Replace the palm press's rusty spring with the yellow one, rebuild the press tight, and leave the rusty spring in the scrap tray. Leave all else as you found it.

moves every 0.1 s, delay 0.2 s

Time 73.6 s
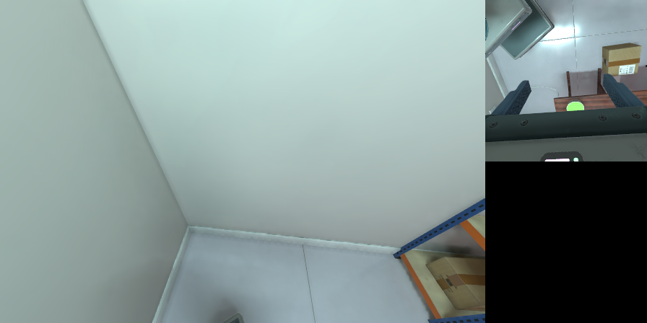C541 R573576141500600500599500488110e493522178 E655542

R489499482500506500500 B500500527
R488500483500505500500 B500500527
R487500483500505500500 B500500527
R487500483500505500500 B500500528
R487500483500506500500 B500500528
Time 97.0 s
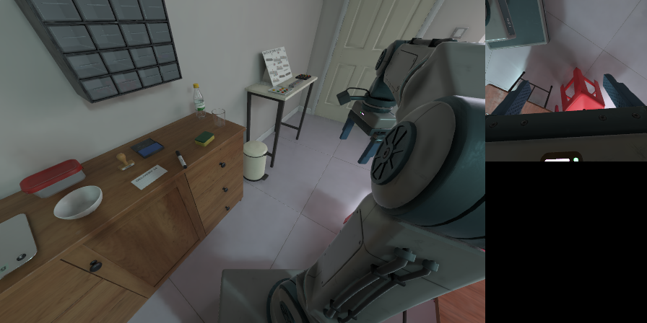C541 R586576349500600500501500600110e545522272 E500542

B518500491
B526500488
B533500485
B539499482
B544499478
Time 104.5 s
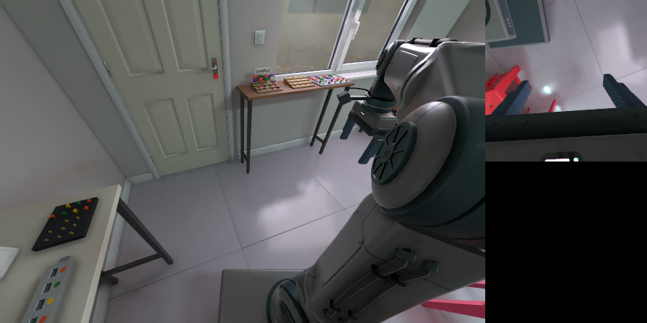C541 R586576349500600500501500600110e545522272 E500542

B576495435
B578495435
B579495436
B579495434
B580494433
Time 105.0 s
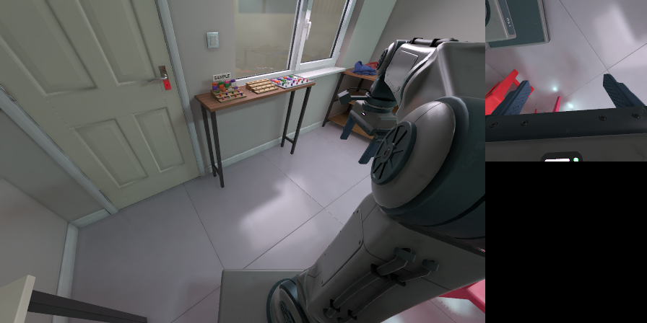C541 R586576349500600500501500600110e545522272 E500542

B580494432
B581494433
B581495435
B580495435
B579495434
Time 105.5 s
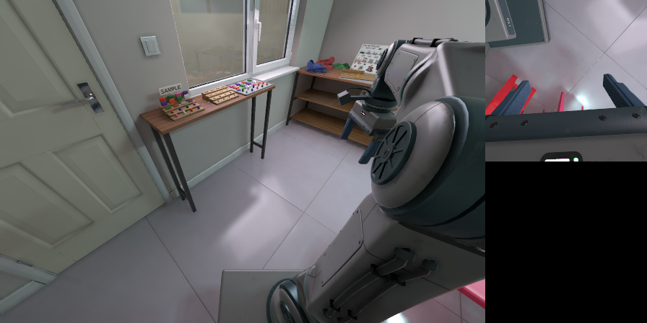C541 R586576349500600500501500600110e545522272 E500542

B578494434
B577495436
B575495438
B573495441
B571495441
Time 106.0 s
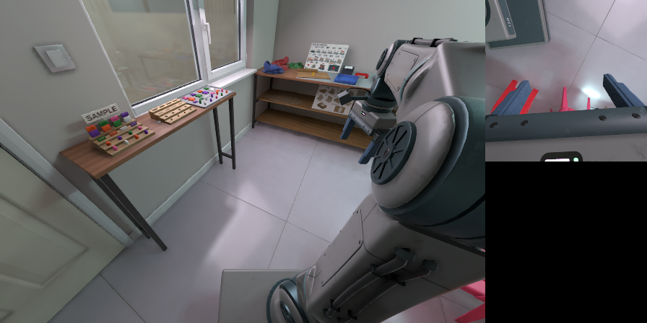C541 R586576349500600500501500600110e545522272 E500542

B568496444
B565496447
B563496449
B560496451
B556497456
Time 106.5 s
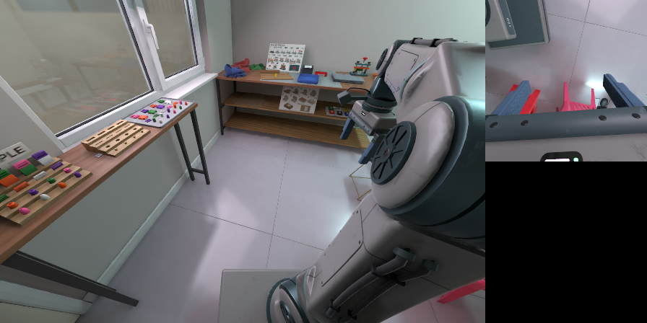C541 R586576349500600500501500600110e545522272 E500542

B552497459
B549498463
B545498466
R500500500 B541498470
B536499473
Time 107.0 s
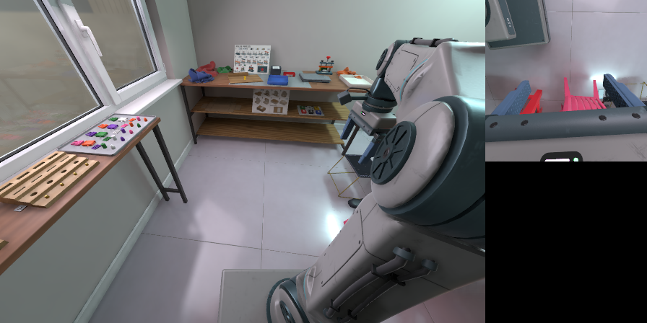C541 R586576349500600500501500600110e545522272 E500542

B532499478
R499500500 B527499483
B523499485
B518500489
B513500492
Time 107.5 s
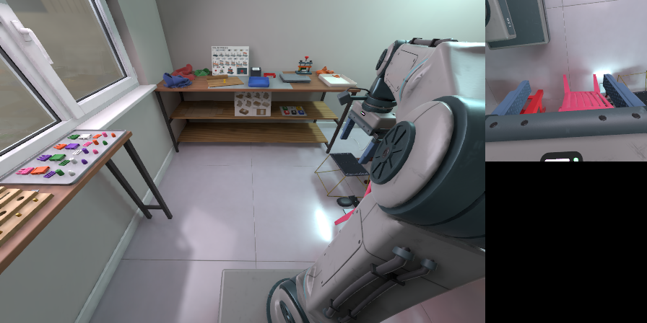C541 R586576349500600499502501600110e545522272 E500542

B508500494
hold
B505500497
B512500498
B522500499
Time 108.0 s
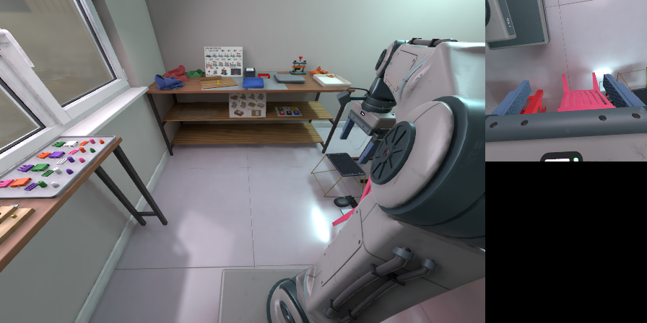C541 R586576349500600499501501600110e545522272 E500542

B532500502
B541500505
B549500505
B556501506
B562501505
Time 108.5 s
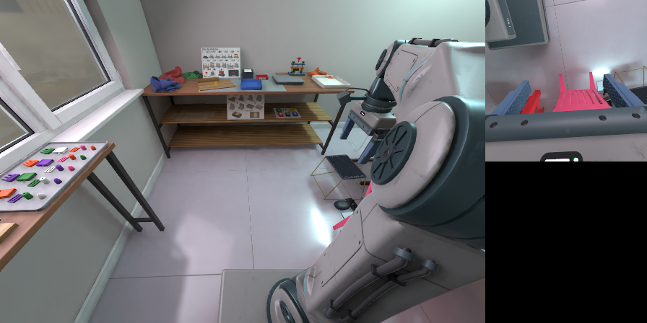C541 R586576350500600500501500600110e545522272 E500542

B567501505
B571501502
B573501503
B574501502
B574501502
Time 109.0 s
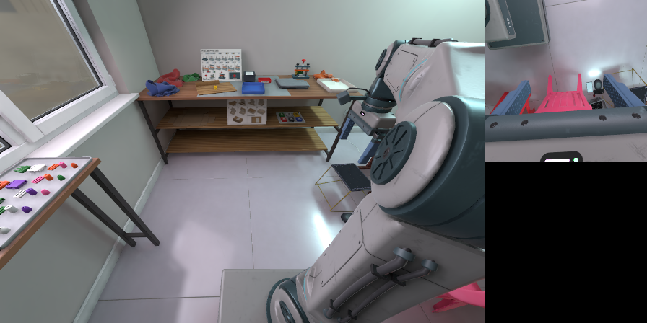C541 R586576350500600500501500600110e545522272 E500542

B573501501
B570501500
B565501500
B559501499
B553501499
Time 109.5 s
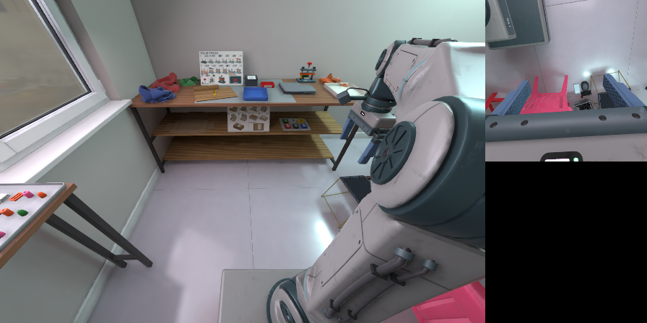C541 R586576349500600499501501600110e545522272 E500542

B545500498
B537500498
B527500499
B518500500
hold
